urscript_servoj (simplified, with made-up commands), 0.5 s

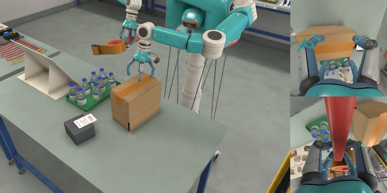R joints 64 60 -62 130 66 -81 43, 410 -184 328, 33 14 -93, 72 61 34, 27, tips 0 -20 122, 20 0 122, 0 20 122, -21 0 122. L joints 74 31 -63 82 69 -91 -65, 539 111 309, 18 2 -98, 59 80 12, 90, tips 0 52 123, 52 0 123, 0 -52 123, -51 0 123. Torso joints 645. Base. Camera 1154 938 969, -49 -62 -61, -79 61 1
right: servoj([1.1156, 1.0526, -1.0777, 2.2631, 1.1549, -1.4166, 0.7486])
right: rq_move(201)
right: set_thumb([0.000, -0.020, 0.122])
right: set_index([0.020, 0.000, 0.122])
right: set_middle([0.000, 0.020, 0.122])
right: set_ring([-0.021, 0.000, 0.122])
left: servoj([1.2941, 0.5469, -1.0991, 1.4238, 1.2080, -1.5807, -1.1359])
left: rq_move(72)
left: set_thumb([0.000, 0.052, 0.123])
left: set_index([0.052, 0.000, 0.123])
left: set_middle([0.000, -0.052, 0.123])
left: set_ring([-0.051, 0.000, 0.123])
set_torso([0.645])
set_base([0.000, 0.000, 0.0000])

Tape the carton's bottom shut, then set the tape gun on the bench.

right: servoj([1.1700, 1.0950, -1.1153, 2.2505, 1.1584, -1.5043, 0.6091])
right: rq_move(231)
right: set_thumb([-0.001, 0.003, 0.109])
right: set_index([-0.015, 0.008, 0.097])
right: set_middle([-0.004, -0.022, 0.083])
right: set_ring([0.020, 0.006, 0.085])
left: servoj([1.2932, 0.5490, -1.0984, 1.4284, 1.2080, -1.5812, -1.1337])
left: set_ring([-0.052, 0.000, 0.123])
